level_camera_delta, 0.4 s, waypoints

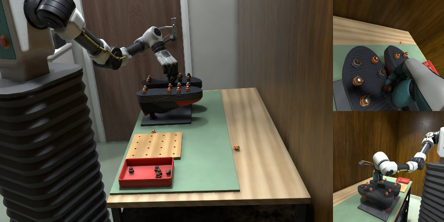R -16 477 1538, 1 100 0, 58 0 -82, 5, tips 12 32 124, 16 59 124, 6 45 63, -10 43 56, -22 42 50. Base. Camera 1439, -3 38 92, 100 9 0

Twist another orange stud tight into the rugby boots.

R499500499500528501495t510531487i505475489m500500500r500500501l500500500 B500500500
